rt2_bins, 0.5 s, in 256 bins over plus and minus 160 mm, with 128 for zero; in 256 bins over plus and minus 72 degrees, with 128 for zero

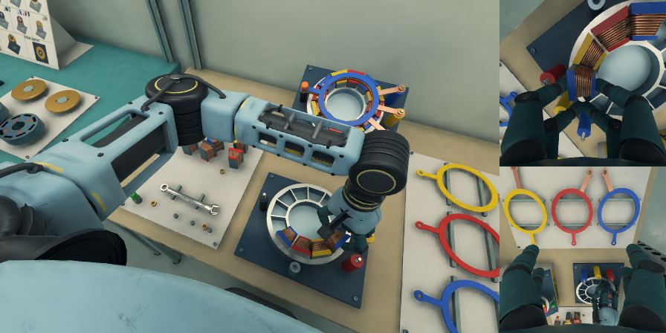R 414 -341 1131, 0 0 -100, -100 0 0, 112, tips 19 -66 131, 19 66 131, -19 66 131, -19 -66 131. L 335 -94 965, -6 -11 -99, 50 85 -13, 26, tips 19 20 130, 19 -22 131, -19 -5 130, -19 5 130. Base. Camera 119 24 1442, 51 21 -83, 38 -93 0

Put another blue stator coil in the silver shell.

0 128 128 128 128 128 128 0 128 128 128 128 128 128 128 128 128 128 128 128 128 128 124 128 128 128 228 128 128 128 128 128 128 128 128 128 128 128 128 128 128 128
